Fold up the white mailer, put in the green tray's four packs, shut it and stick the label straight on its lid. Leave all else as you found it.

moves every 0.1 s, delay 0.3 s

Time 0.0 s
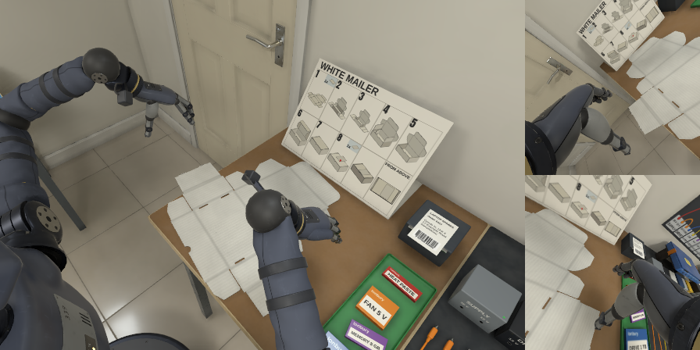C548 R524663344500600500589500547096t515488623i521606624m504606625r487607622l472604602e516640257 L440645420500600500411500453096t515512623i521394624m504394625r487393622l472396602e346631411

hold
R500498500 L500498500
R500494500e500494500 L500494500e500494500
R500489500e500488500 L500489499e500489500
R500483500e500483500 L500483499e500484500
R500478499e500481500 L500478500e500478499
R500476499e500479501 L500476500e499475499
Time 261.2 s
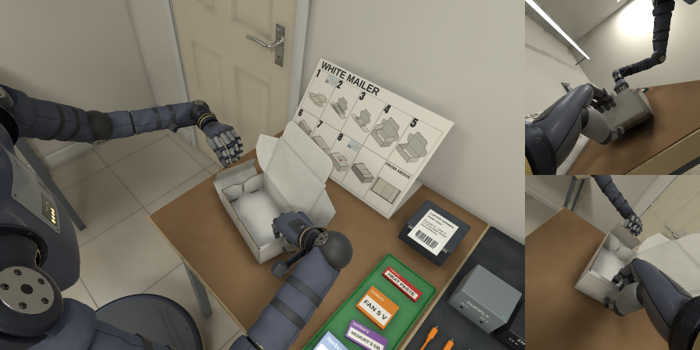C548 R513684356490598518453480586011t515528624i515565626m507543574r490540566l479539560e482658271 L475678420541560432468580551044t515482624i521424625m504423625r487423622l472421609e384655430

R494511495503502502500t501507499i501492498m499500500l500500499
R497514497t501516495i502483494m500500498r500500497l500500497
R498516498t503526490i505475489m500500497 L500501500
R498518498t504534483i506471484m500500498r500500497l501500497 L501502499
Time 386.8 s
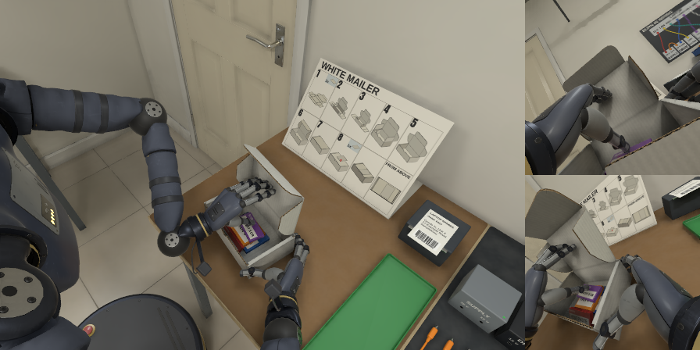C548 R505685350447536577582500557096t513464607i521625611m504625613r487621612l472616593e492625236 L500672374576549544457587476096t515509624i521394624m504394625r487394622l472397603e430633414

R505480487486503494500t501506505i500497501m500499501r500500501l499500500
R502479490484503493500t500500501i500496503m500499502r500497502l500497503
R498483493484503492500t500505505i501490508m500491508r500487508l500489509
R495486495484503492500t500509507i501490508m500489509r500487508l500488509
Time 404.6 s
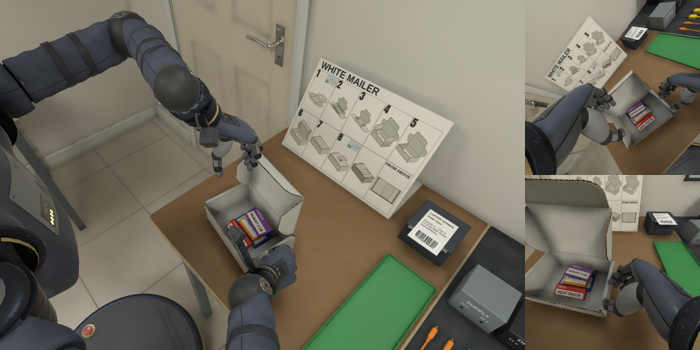C548 R502676341469582548589507546029t515525625i521569625m504569625r487570622l472572609e495603233 L491628370488599495409487461049t515485625i521422625m504421625r488420622l473418609e429588430

L543516524499503502500
L535518521
L525517516500500500500m500500499
Rt498499500 L513511510
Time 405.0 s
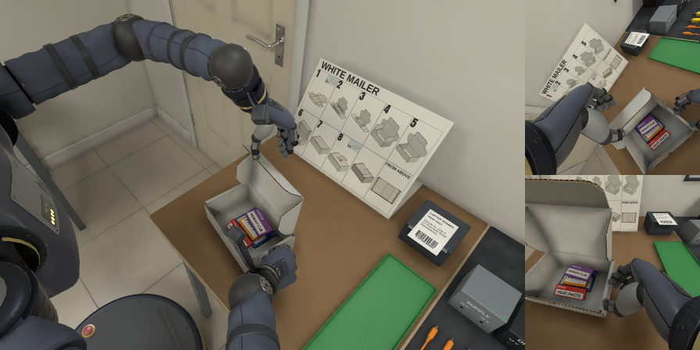C548 R502676341469582548589507546030t515524625i521569625m504569625r487570622l472572609e495603233 L510630380484599495407483467050t515486625i521421625m504420626r488420622l473418609e432590425

hold
hold
L500502501
hold
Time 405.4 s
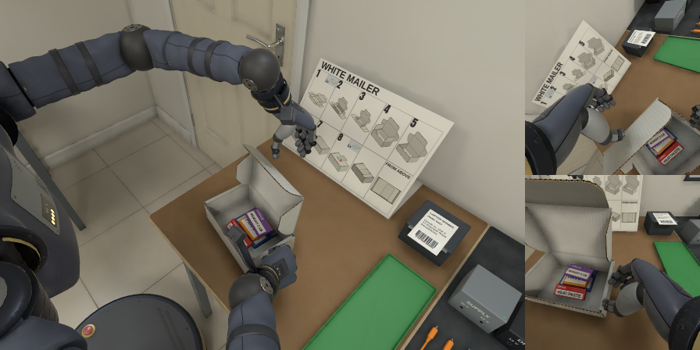C548 R502676341469582548589507546030t515524624i521569625m504569625r487570622l472572609e495603233 L517634384483598495407482467050t515486625i521421625m504420625r488420622l473418609e434592423

hold
hold
Ri501501500
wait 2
L493506496499500501500
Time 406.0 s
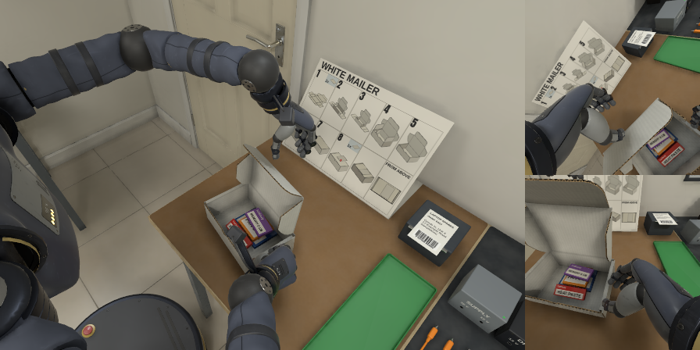C548 R502676341469582548589507546030t515524624i521569625m504569625r487570622l472572609e495604233 L517634384484599495407483467050t515486625i521421625m504420625r488420622l473418609e434593423

L485511491499500502500t500499500r500501500l500501500
L483513491499501504500t500494499i500503500m500501500e496503505
L486513492498500505500t500498500i500502500m500502500r500502500l500502500
L488515493498500505500t500495499i500503500
Ri499500501 L490517494498500504500t500502500i500501500
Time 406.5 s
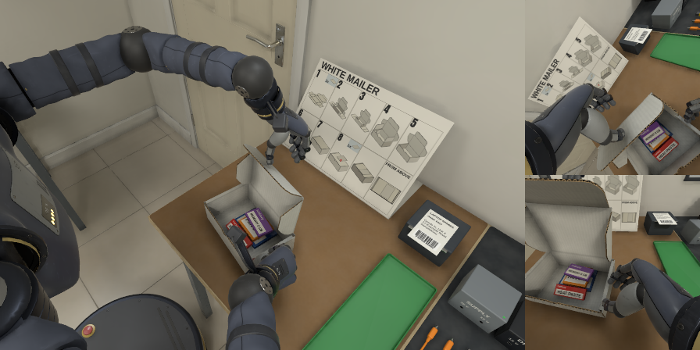C548 R502676341469582548589507546030t515524624i522570625m504569625r487570622l472572609e495604233 L512637381482598494407481467050t515485625i521421625m504420625r488420622l473418609e434594424

Rt497499501 L492517496i500499500
L494515497i500499500
Rt498500501 L496510499t500502500
Rt498500500 L499506501
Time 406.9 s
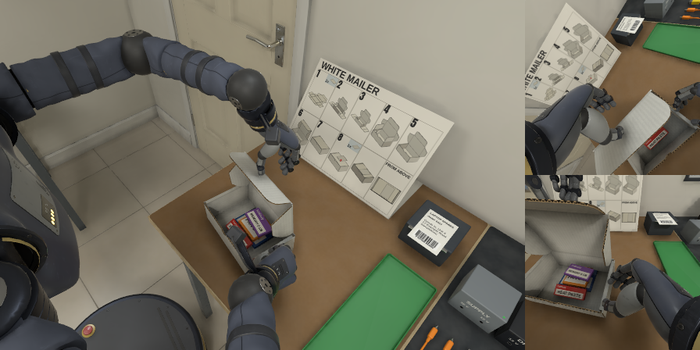C548 R502676341469582548589506546030t515524624i521569626m504569625r487570622l472572609e495604233 L507644378476597492409475468045t515483624i521423625m504422625r488422622l473420609e433597425

Ri500500499 Lt500499500
Lt500497500
hold
L499502501i500501500
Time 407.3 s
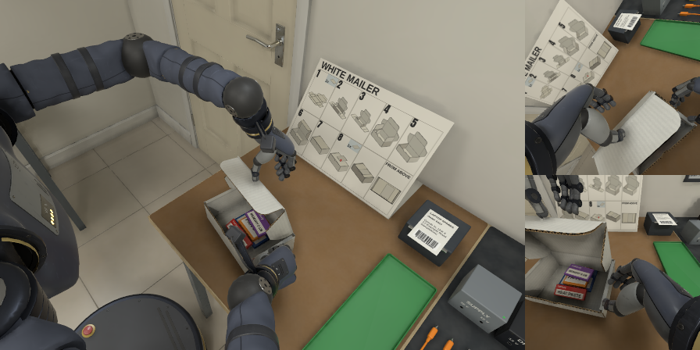C548 R502676341469582549589506546030t515524625i521569626m504569625r487570622l472572609e495604233 L505646377476597492409474468050t515487624i521423625m504422625r488422622l473420609e432598426

L488503498t500493500i500503500m500501500
L478504494t500491500i500504500m500502500
L475506490t499496500i500501500m500501500r499499500l499499500
L477508488t499503500i500497500m500498500r499498500l499498500e495501506
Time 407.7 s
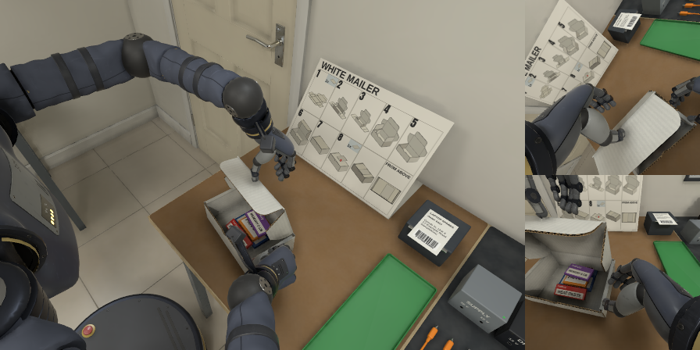C548 R502676341469582548589507546030t515524624i521569625m504569625r487570622l472572609e495604233 L503646376476597492409474468046t516484624i521424625m504422625r488422622l473420609e432599426

Re502502503 L479512486t499514500i500488500m500490500r500492500l500494501
L481516486500500499500t500507500i500496500m500497500r500499500l500499500
L483520488501500498500t500513500i500491500m500492500r500493500l500493499
Rt498499500 L485523490501500498500t500507500i500497500m500498500r500498500l500497499
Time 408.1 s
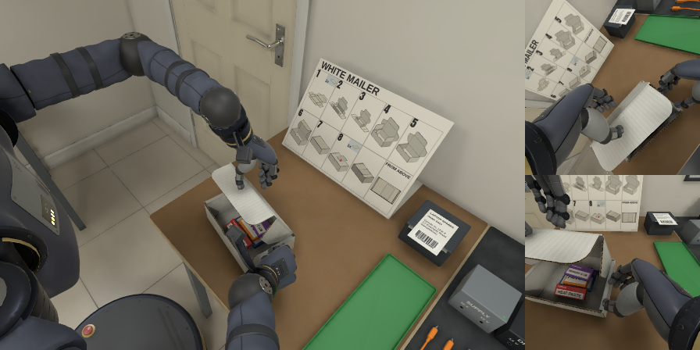C548 R502676341469582548589507546029t515525624i521569625m504569625r487570622l472572609e495603233 L493649371476597492409475468047t515483624i521421626m504420625r487419622l472417609e429599429

L491525492501500497500t500517500i500489500m500489501r500489500l500490498
L495525494501501497500t501523497i500481499m500483500r500483500l500487495
L498517497t501521496l500488495
Rt498500501 L499507499500500499500t501514495i500490498
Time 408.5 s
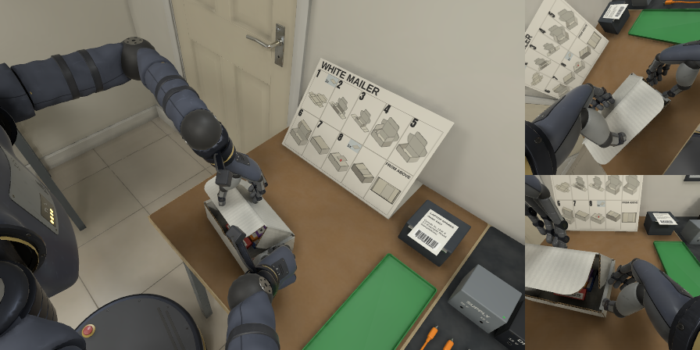C548 R502676341469582548589507546030t515524624i521569625m504569625r487570622l472572609e496603233 L487658366480598493408479467069t515497624i521412626m504413625r487412622l472410609e429604429

Lt500503499i500495498m500497500
Lt500495502i500498499
Lt499490504
L501501502t499487504i501500500m500501500r500503500l500502501
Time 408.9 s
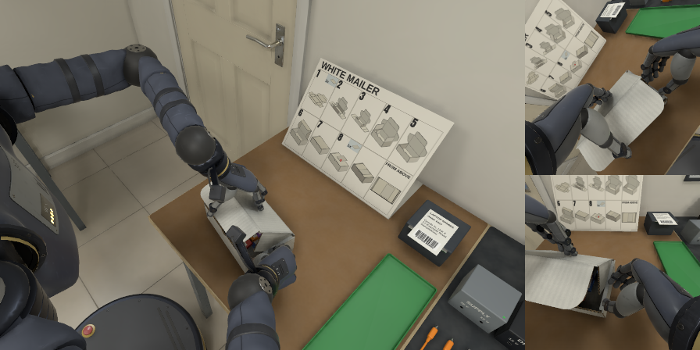C548 R502676341469582548589507546030t515524624i521569625m504569625r487570622l472572609e496603233 L486662365482598494407482468096t516518620i521395624m504398625r487397622l473400605e429607429

L501502502501500496500t500485504i500505502m500503501r500504500
L500503503503500492500t500486503i500506502m500504500
L500505503504500489500i500507502m500502500l499500500
L501507504505500487500r500501500
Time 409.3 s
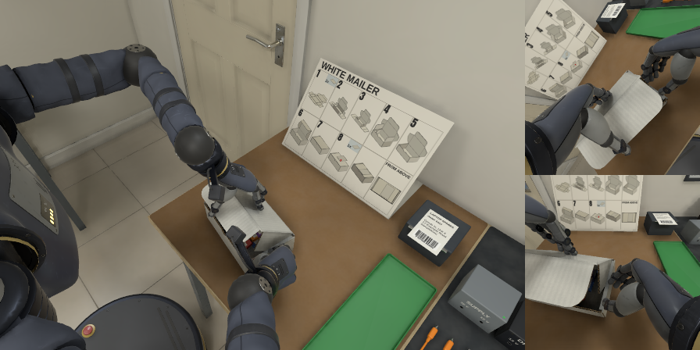C548 R502676341469582548589507546029t515525624i521569625m504569625r487570622l472572609e496603233 L486662365483598494407482467096t515511623i521395624m504397625r487399622l473401605e429606429

L501507504505500487500m500501500r500502500
L501506504505500487500t500495500i500503501l500499500
Rt498499500 L501505504504500486500t500494500i500500501
L501504505504500487500t499494500m500501500r500501500
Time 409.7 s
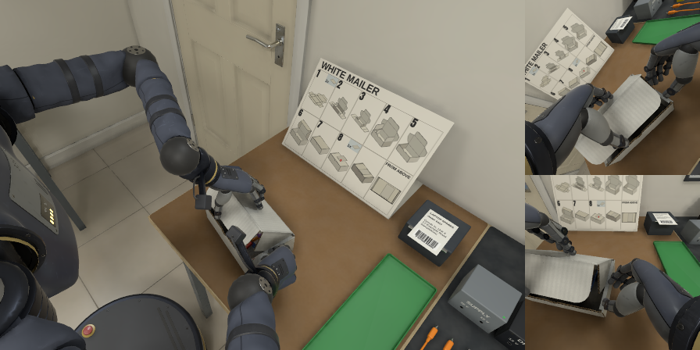C548 R502676341469582548589507546029t515525625i521569625m504569625r487570622l472572609e496603233 L487664366502600502406503467086t516502625i521401626m504400625r487402622l473404606e427609430

L501503504503500492500t500494501m500501500r500501500l500501500
Li500500499m500502500r500502500
hold
L502501502t499496500
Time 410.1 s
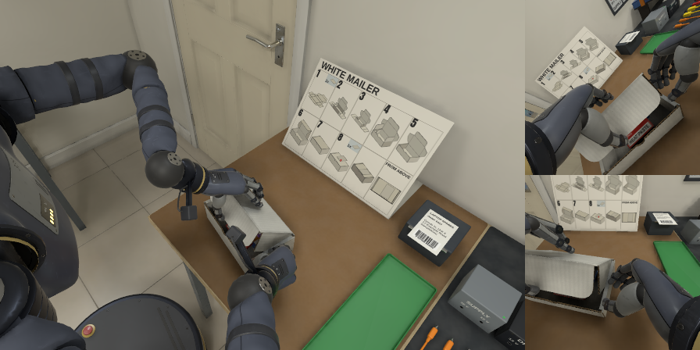C548 R502676341469582548589507546029t515525624i521569625m504569625r487570622l472572609e496603233 L487665367519598507407520468081t516498625i521403627m504401625r487403622l473403606e426611431

Li500497499
hold
Ll500500501
Rt497499501 Li500497499m500501500r500501500
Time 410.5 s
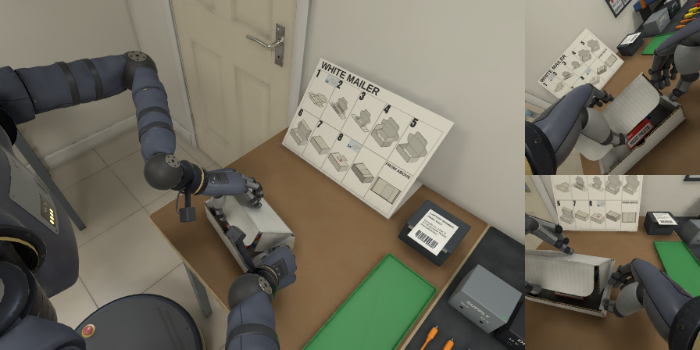C548 R502676341469582548589507546029t515525624i521569625m504569625r487570622l472572609e496603233 L487665367519598507408520468077t516497625i521407628m504403625r487405622l473404606e426611431

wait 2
L498506501502500494500e500504499
L495511499504500489500e501508497
L494513498504500488500t499497500l500501500
L495512499503500490500
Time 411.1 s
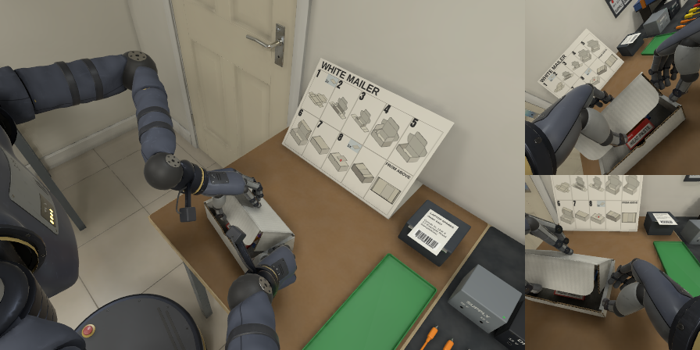C548 R502676341469582548589507546029t515525625i521569625m504569625r487570622l472572609e496603233 L487665367522597508408523468075t516496625i520408628m504403625r487406622l473404607e426612431

Rt497498500 L496511500502500494500
L498509501500500499500m500501500r500501500
L499507501499500502500i500498499l499500501
L499507501499500503500i500498499
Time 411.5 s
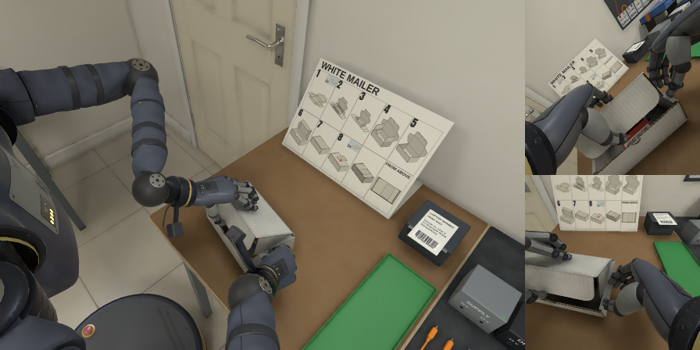C548 R502676341469582548589507546029t515525625i521569625m504569625r487570622l472572609e496603233 L485669366534593512412537469074t516495625i520408628m504403625r487406622l473405607e426615430

hold
Lt499497500
hold
hold
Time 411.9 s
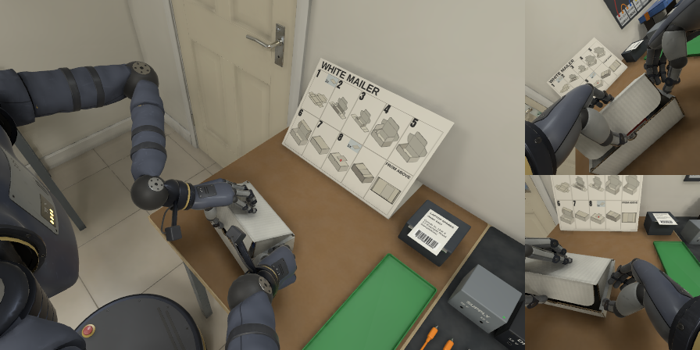C548 R502676341469582548589506546030t515525624i521569625m504569625r487570622l472572609e496603233 L484671366533594512412535469076t516496625i520406627m504404625r487406622l472405607e425617429

L503503504499500503500
L505503505497500505500
L506504505496500507500t499496500
L505505505495500508500
L504505505495500509500i501499499
L504506504495500509500i501499499e498495504
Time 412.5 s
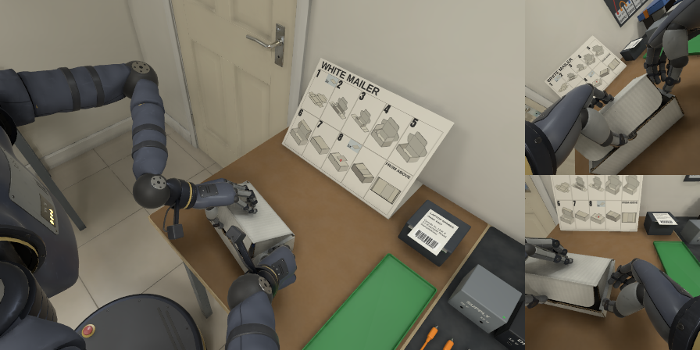C548 R502676341469582548589506546030t515525624i521569625m504569625r487570622l472572609e496603233 L485671366530595509410531468077t516497625i520406627m504404625r487407622l472405607e425617430

L504506504495500508500e499494503
L503506503495500507500
hold
L502504503t500495500i500497498m500501500
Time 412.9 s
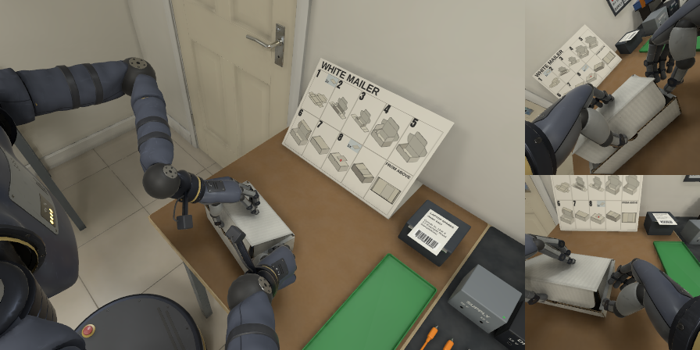C548 R502676341469582548589506546029t515525624i521569625m504569625r487570622l472572609e496603233 L486672367520598504408520467077t516497625i521406628m504404625r487407622l472405607e424616432

hold
Li500497498r500501500
L501504502500500502500i500495498l500501500
L497504499502500504500t499499501i500494498m500499500r500499500l500499500
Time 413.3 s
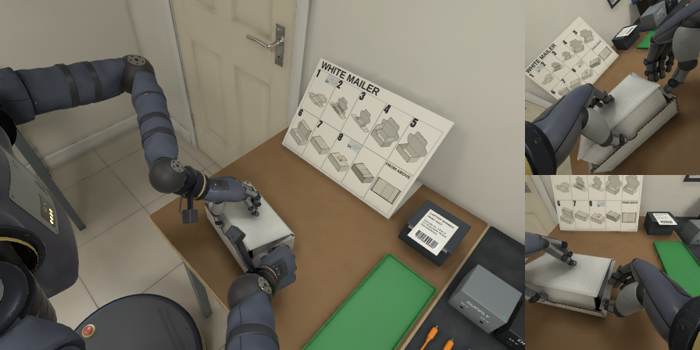C548 R502676341469582548589506546029t515525624i521569625m504569625r487570622l472572609e496603233 L486673367516599500407515466075t516496625i521408628m504405625r487407622l472405607e423615432

L492504496504500504500t499505501i500493498m500497500r500495500l500496498
L487505494503500503500t499515499i500491498m500491500r500489500l500492496
L484506492t500514498i500493498m500492500r500490500l500492496
L484507492500501502500i500495498m500494500l500496498
L486507492l500498499
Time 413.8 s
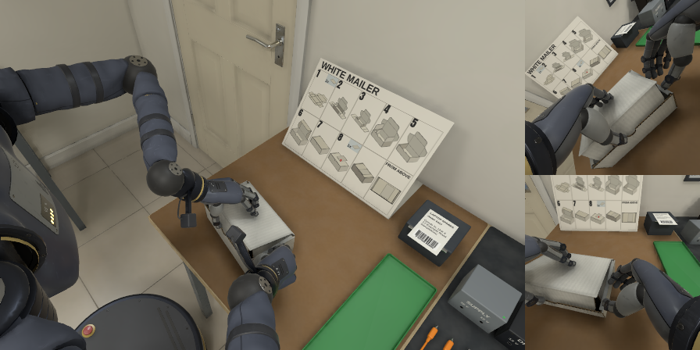C548 R502676341469582548589507546030t515524624i521569625m504569625r487570622l472572609e496603233 L483673366513599504407514467087t515502625i521400626m504400625r487402622l472402605e425615431

L490508493m501501500
L492509494i501500500m501502500
L495509497m501503501e501503498
L497508499m500504501e502500497
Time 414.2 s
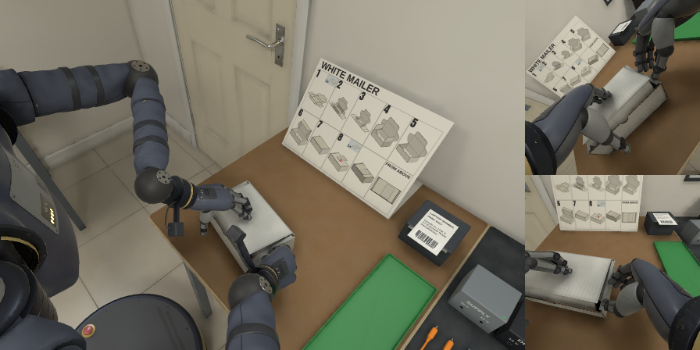C548 R502676341469582548589507546030t515524624i521569625m504569625r487570622l472572609e496603233 L478675363512599505406513467096t515510623i520396625m504392625r487396622l472397603e426617429

Rt497499501 L499506500e501501498
Lm500505501
hold
Rt497499500 Li500498500m500506501
